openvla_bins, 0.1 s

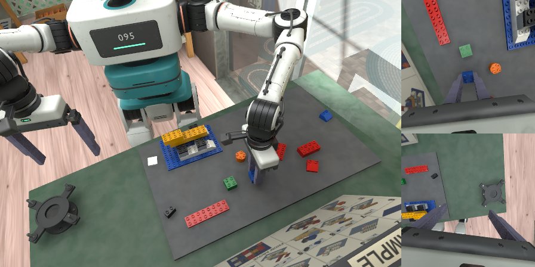R -326 51 627, 11 63 77, -99 16 0, 128. L 163 122 757, 10 63 77, -26 -73 63, 30. Base. Camera 718, -10 -63 -77

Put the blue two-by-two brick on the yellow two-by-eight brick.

128 128 128 128 128 128 255 111 111 123 127 127 127 0 128 128 128
